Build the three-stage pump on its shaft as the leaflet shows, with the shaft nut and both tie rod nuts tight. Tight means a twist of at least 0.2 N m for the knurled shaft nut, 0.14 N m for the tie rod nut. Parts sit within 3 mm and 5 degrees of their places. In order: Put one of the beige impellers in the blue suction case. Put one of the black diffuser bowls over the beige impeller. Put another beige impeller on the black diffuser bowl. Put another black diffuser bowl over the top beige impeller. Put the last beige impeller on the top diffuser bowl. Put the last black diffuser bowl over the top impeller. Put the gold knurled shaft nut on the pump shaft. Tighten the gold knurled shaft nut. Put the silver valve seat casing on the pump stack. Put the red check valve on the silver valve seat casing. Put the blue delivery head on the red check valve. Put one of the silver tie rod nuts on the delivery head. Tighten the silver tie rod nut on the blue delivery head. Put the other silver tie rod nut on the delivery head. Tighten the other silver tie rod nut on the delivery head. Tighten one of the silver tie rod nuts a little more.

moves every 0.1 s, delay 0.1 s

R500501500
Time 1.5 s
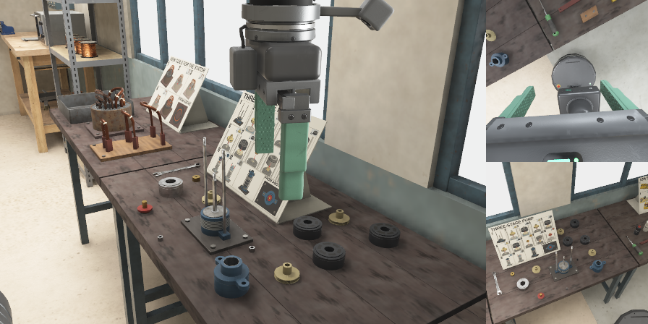C521 R510541359500600500515500401110e423472329

B500503502
B501511507
B502522514
B503532521
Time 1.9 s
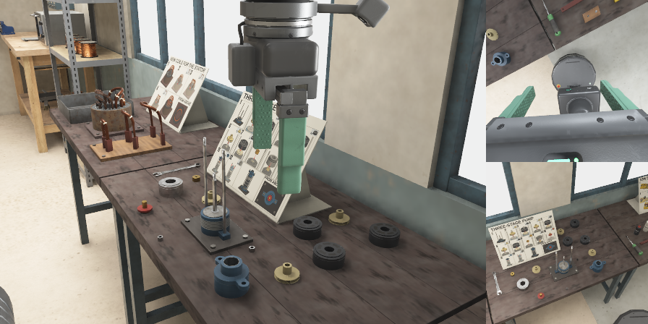C521 R509542365500600500517500402110e423472334

B504542527
B504550532
B504556536
B504560538
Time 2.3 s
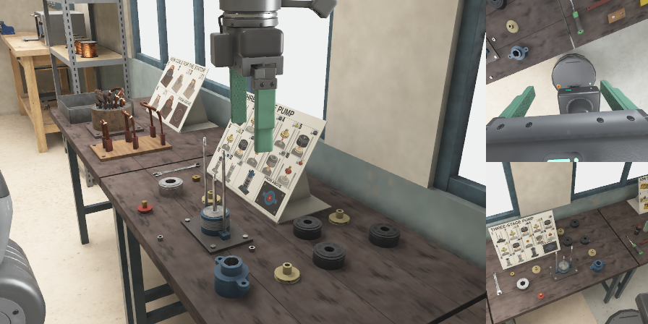C521 R502542396500600500527500404110e421472357

B504563540
B504565542
B505564541
B504561539
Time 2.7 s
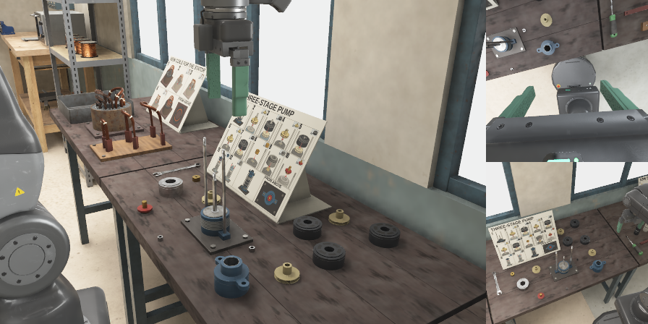C521 R491542435500600500539500408110e414472385

B504557537
B504551533
B504543527
B503533521
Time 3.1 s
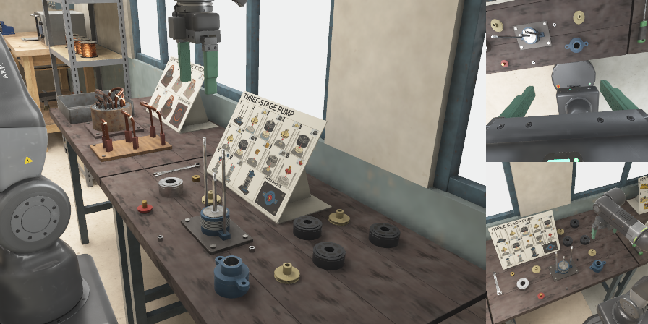C521 R478542465500600500548500412110e406472407

B502523515
B501513509
hold
hold
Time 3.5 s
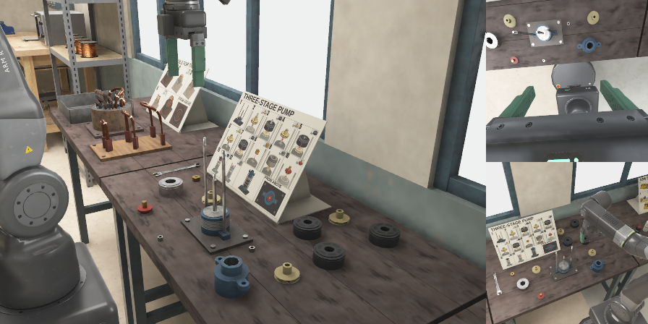C521 R473542473500600500551500414110e403472413

hold
hold
hold
hold
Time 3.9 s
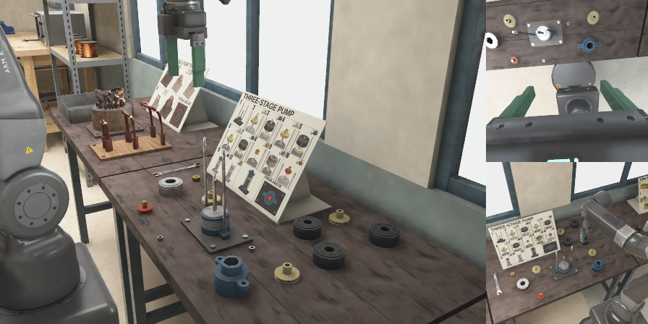C521 R473542473500600500551500414110e403472413

hold
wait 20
R504505498500503500500
R507509497500506500495
R511514496500510500500
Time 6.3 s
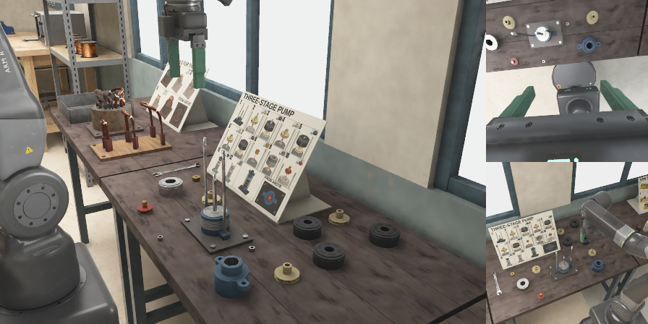C521 R475544473500600500547500412110e404472414

R514518495500513500491
R517520495500515500500
R519522495500517500493
R519523494500517500500
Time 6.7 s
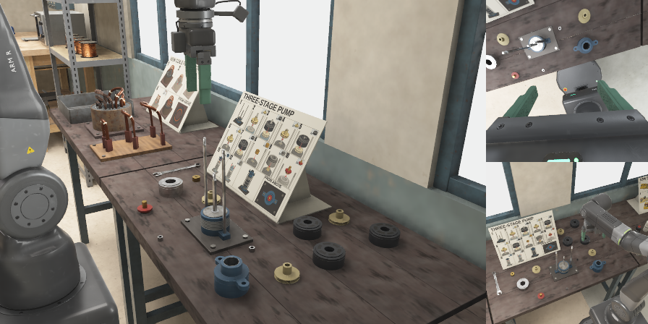C521 R482552471500600500525500403097e408472419

R519523494500517500495
R519522494500517500500
R519521494500517499496
R518522494500517499500
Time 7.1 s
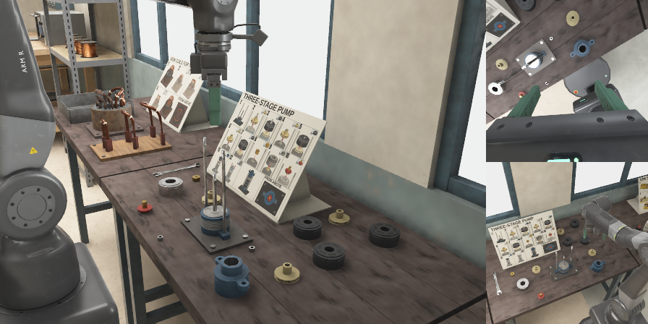C521 R490562469500600500499500400088e415472425

R518522494500517500496
R519522494500517500500
R519522494500517500495
R518523494500517499500
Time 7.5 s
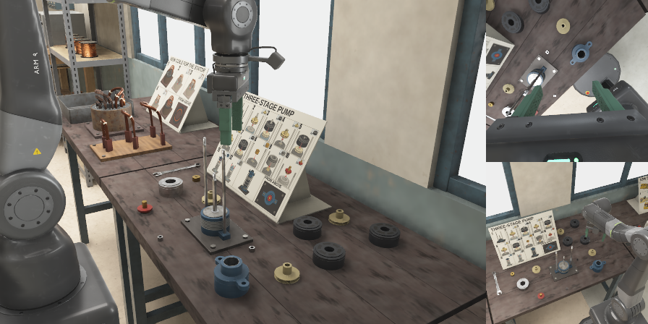C521 R498571467499600500472500404079e424473430

R518522495500517499496
R518522495500518500500
R518522494500517500496
R518522493500517499500
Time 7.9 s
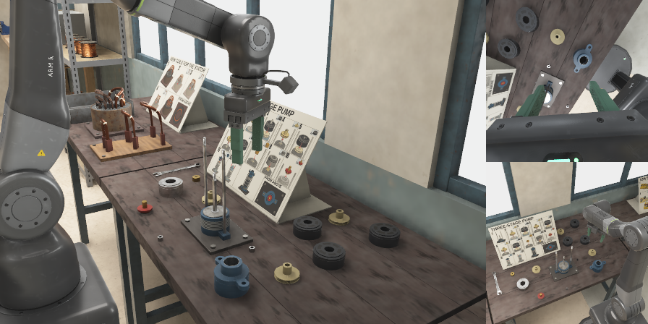C521 R506581465499600500448499415071e433475435

R518523494500517499495
R518524495500517500500
R519526495501517500494
R520531494501517499500
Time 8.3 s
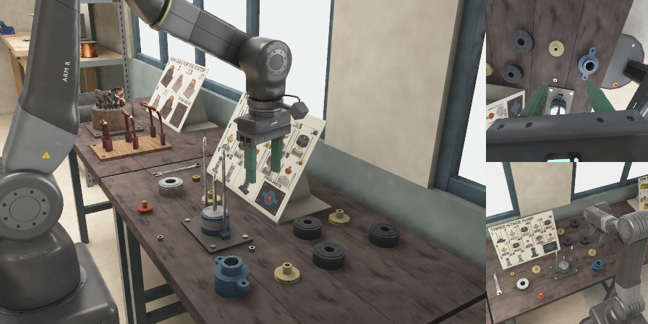C521 R514592463500600500427500432060e444479440

R520536494500516499495
R517541495500513500500
R514544495500509500495
R511546496
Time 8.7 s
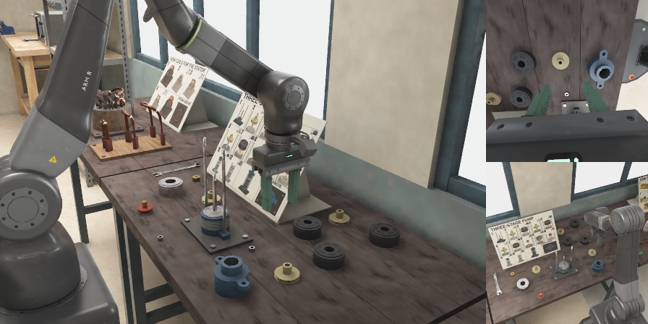C521 R522609461499600500415500448050e459486445

R508546498500501499497
R507541498
R506534498
R504525498
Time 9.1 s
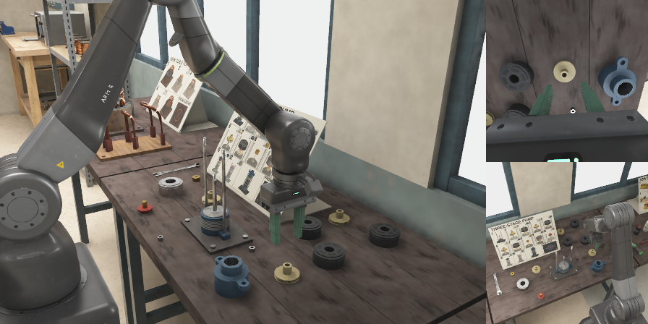C521 R525627461500600500414500449047e471496450

R503518498
R501509499
R500503499500500500503
hold
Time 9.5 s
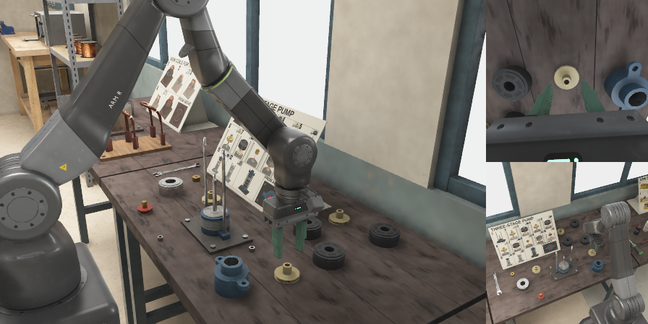C521 R526632461500600500414500449047e474498451

hold
hold
R500500499500500500495
hold
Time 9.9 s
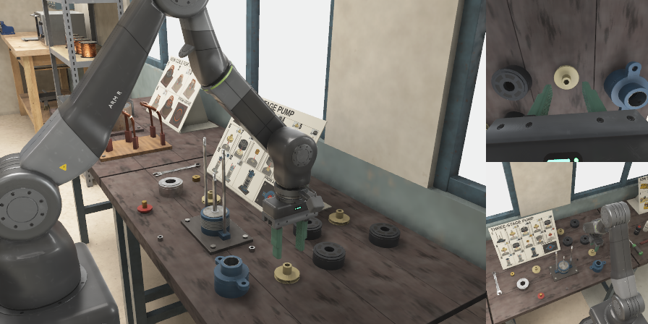C521 R526632461500600499414500449050e474498452

hold
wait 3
R500501498
R500502497
hold
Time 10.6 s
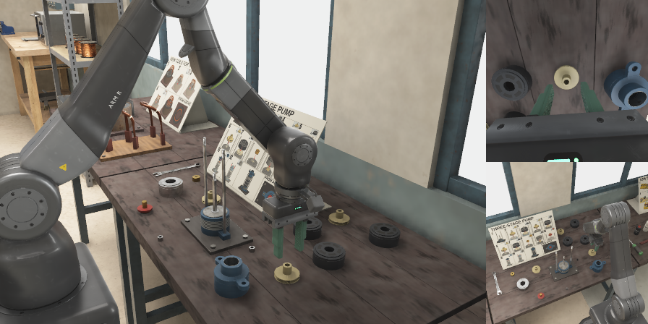C521 R526632461500600499414500449045e474498451

hold
hold
R500502499501503500500
R500504499501506500503
R500506499500509500500
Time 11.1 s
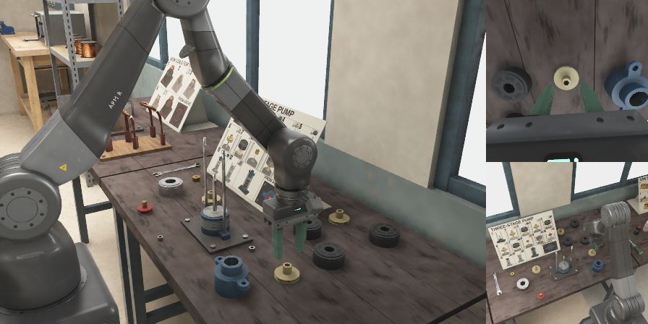C521 R526633461500600500412500453045e475499451

R499507500500512500496
R499508500500514500500
R500509500500516500492
R500510500500516500500
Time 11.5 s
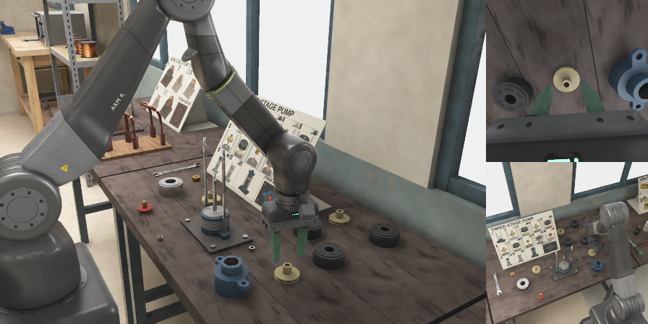C521 R526636461500600500404500472040e477501453

R499510500500516500500
R499509500500516500500
R500509500500515500497
R500509500500514500500
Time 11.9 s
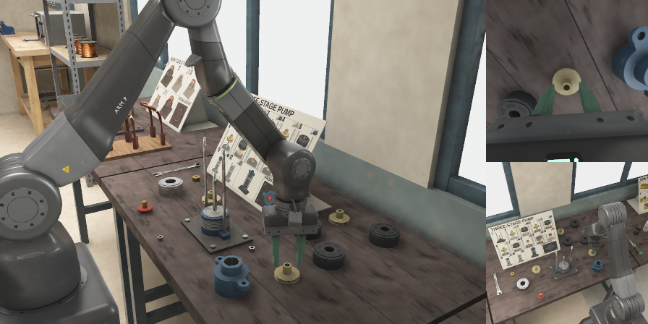C521 R526640462500600500400500496037e479503454

R500507500500512500500
R500505500501508499500
R500503499501505499500
R499502498500503500500
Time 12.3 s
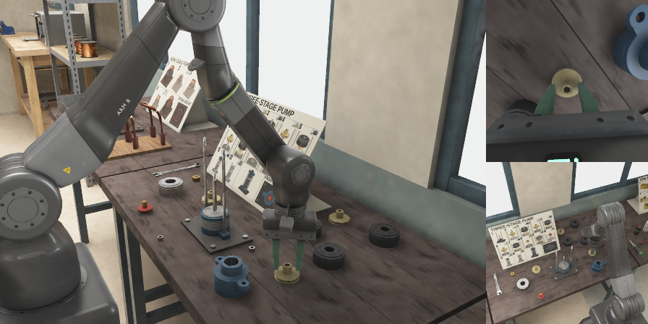C521 R526643462500600500401500510037e480505455

hold
R500501499
R500501499500500500463
hold
hold
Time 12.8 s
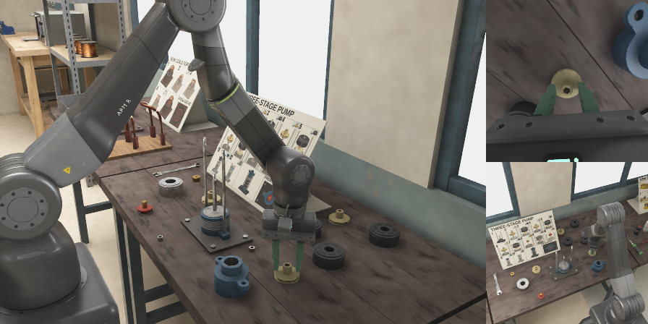C521 R526643462500600500401500511033e480505455

R500500499
hold
hold
R500493499
R500483498
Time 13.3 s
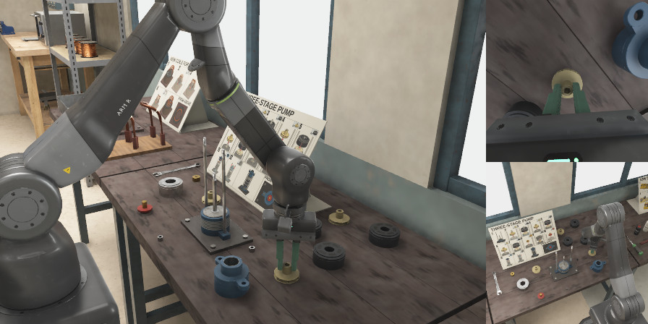C521 R526642462500600500401500511018e479504455

R499473498
R499465499
R499459500
R498455501
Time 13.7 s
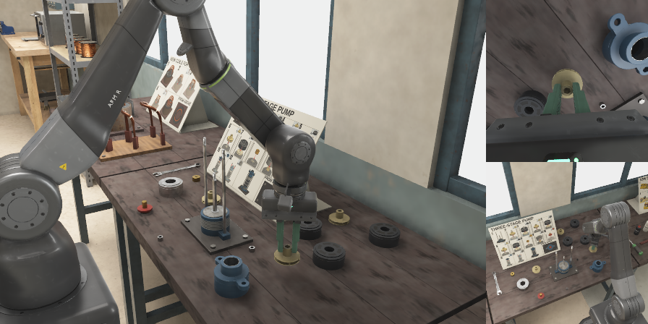C521 R525626462501600500401501511018e470495450

R496455503
R493456507
R489458513
R485460517
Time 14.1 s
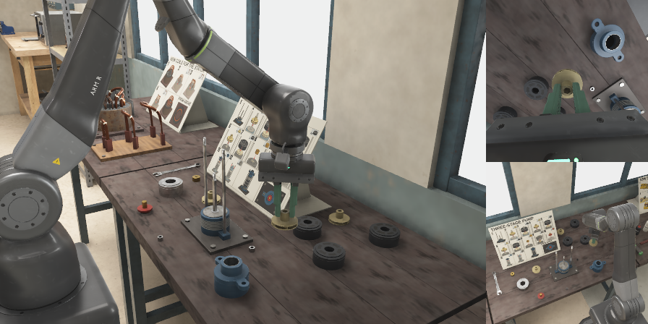C521 R522606466501600500401501511018e457486446

R481463520
R479466522
R478467523
R478468523
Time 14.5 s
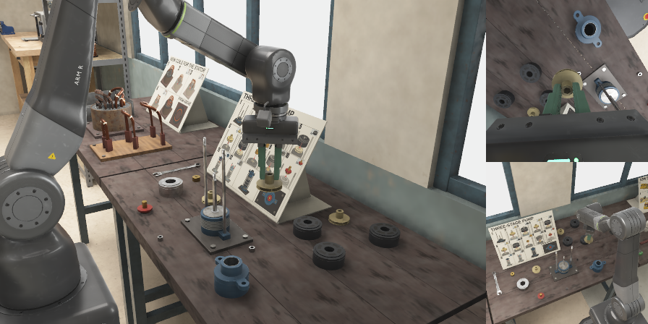C521 R513590476501600499401501511018e444480444

R477470524
R475473526
R472478529
R471484532
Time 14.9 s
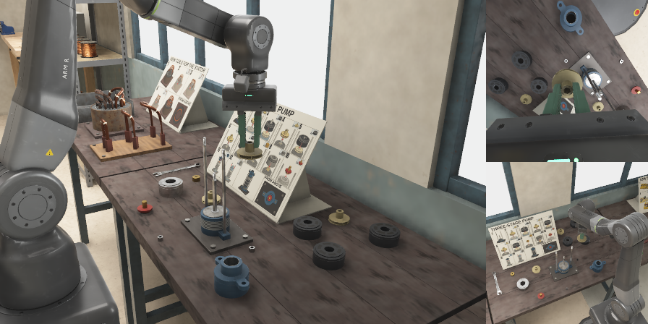C521 R502578489501600499401501511018e433477443

R470492534
R470497533
R473500528
R477501523
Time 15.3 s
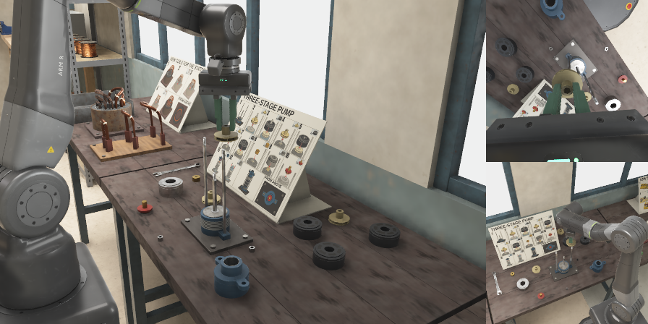C521 R489575503501600499401501511018e428476445

R483501517
R489501511
R494501505
hold
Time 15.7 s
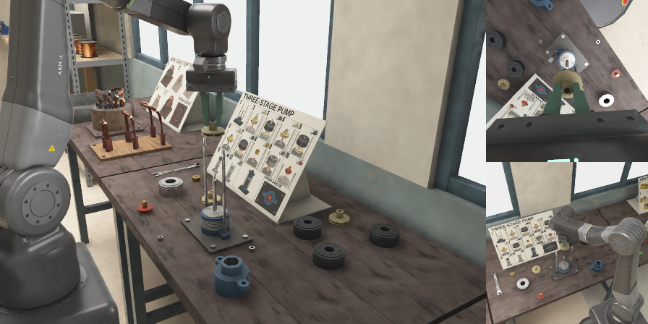C521 R483576509500600500401500511018e427476447

hold
hold
R501506499
R501513498
R501521498
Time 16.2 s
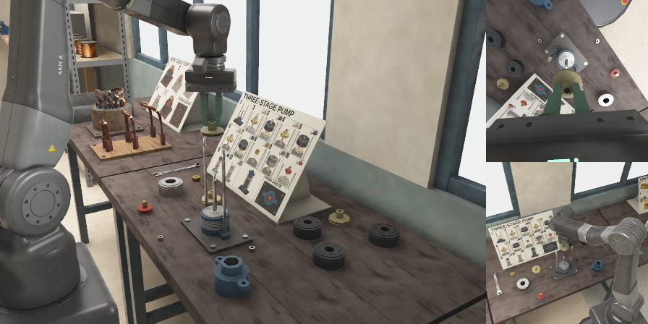C521 R483577509500600500401500511018e428477448

R501526498
R501530498
R501531497
R500529497
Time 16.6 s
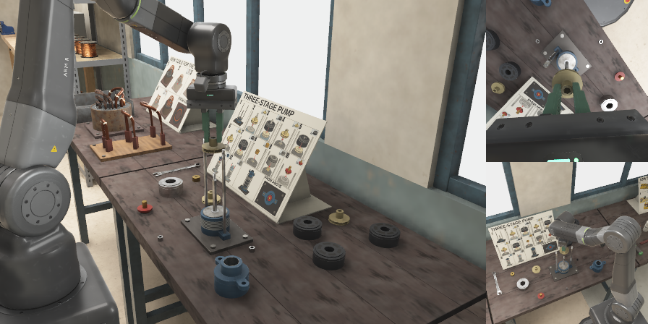C521 R484589509500600499401500511018e431479453

R500525498
R501519498
R501512498
R500506498
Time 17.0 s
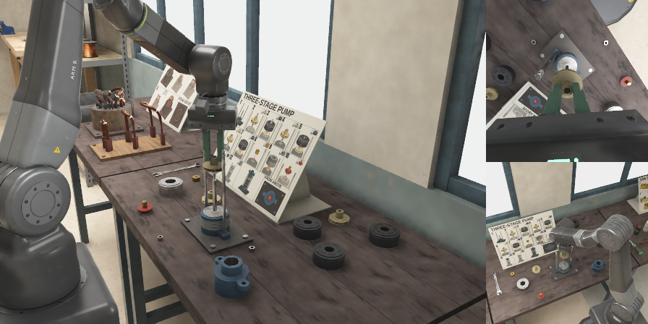C521 R484599509500600500401500511018e434481458

hold
hold
hold
R500501500
R500502500
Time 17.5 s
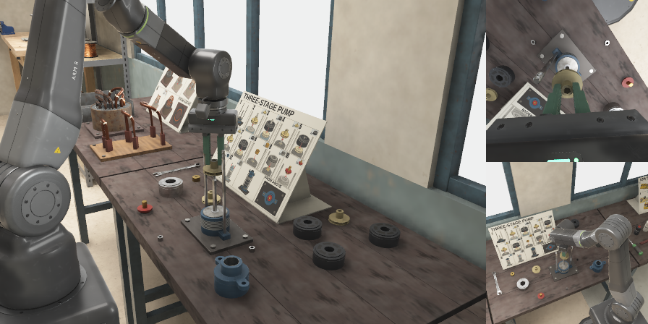C521 R484600509500600500401500511018e434481458

R499504500
R499506499
R500507498
R500507498
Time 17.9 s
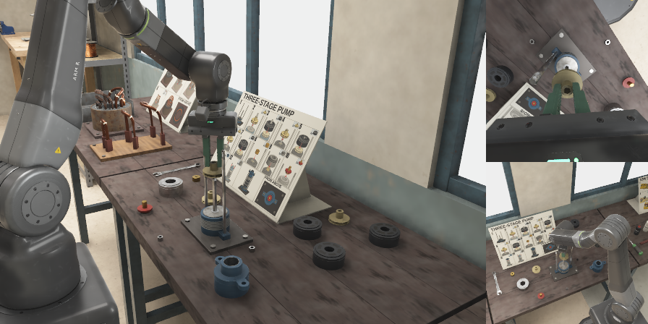C521 R484602509500600500401500511018e435482459

R500506499
R500506499
R500506499
R500506499
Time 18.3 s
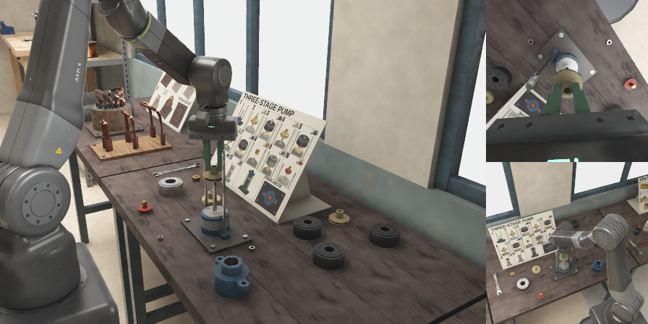C521 R484605509500600500401500511018e436483461

R500506499
R500506499
R500507499
R500506499
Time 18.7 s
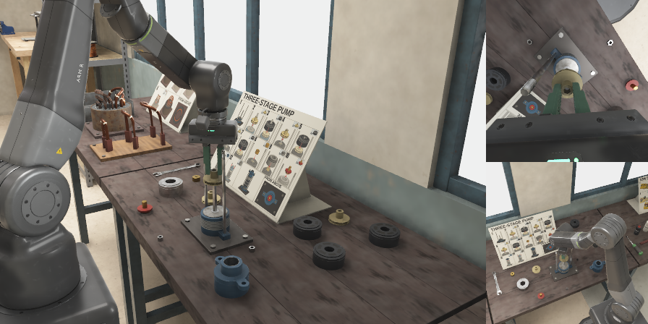C521 R484607509500600499401500511018e437484462

R500504499
hold
hold
hold
R500503499
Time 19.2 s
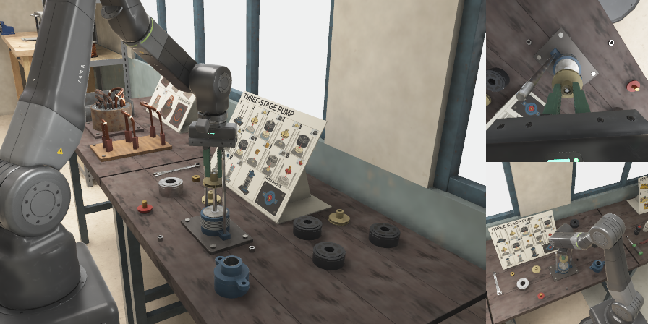C521 R484608509500600499401500511018e437484463

R501507499
R501512499
R500515499
R500518499
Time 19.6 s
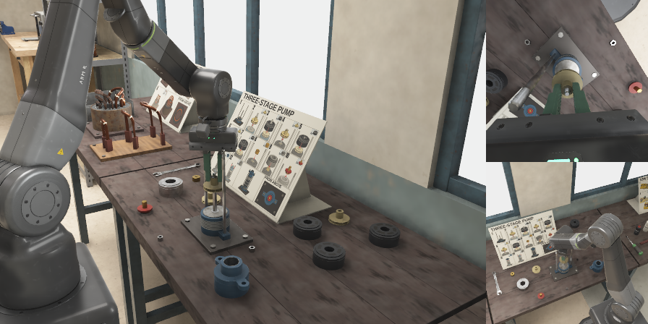C521 R484613509500600500401500511018e439486465

R500520499
R500520499
R500520499
R500517499
